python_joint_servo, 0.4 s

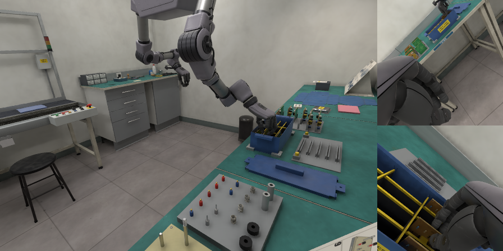R joints -39 4 90 -47 -59 114, 123 -408 79, -1 -9 -100, 11 -99 9, 7, tips 14 36 124, 21 58 125, 5 58 125, -11 40 64, -27 38 58. L joints 8 26 86 68 -96 -95, 408 324 196, 5 -9 -99, 10 99 -9, 8, tips 15 -35 124, 21 -58 125, 5 -58 125, -11 -40 66, -27 -38 59. Torso joints 707. Base. Camera -670 -659 427, 69 62 -36, 65 -76 -6
right.servo_j([-0.682, 0.068, 1.568, -0.828, -1.032, 1.998])
right.gripper.move(0.007)
right.move_thumb(0.014, 0.036, 0.124)
right.move_index(0.021, 0.058, 0.125)
right.move_middle(0.005, 0.058, 0.125)
right.move_ring(-0.011, 0.040, 0.064)
right.move_little(-0.027, 0.038, 0.058)
left.servo_j([0.140, 0.456, 1.498, 1.192, -1.672, -1.655])
left.gripper.move(0.008)
left.move_thumb(0.015, -0.035, 0.124)
left.move_index(0.021, -0.058, 0.125)
left.move_middle(0.005, -0.058, 0.125)
left.move_ring(-0.011, -0.040, 0.066)
left.move_little(-0.027, -0.038, 0.059)
torso.move(0.707)
base.move(0.000, 0.000, 0.000)

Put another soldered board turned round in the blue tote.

right.servo_j([-0.704, 0.069, 1.624, -0.814, -1.056, 1.970])
right.move_thumb(0.015, 0.037, 0.123)
right.move_ring(-0.012, 0.040, 0.065)
right.move_little(-0.027, 0.038, 0.060)
left.move_thumb(0.015, -0.036, 0.124)
left.move_index(0.021, -0.059, 0.125)
left.move_little(-0.028, -0.038, 0.059)
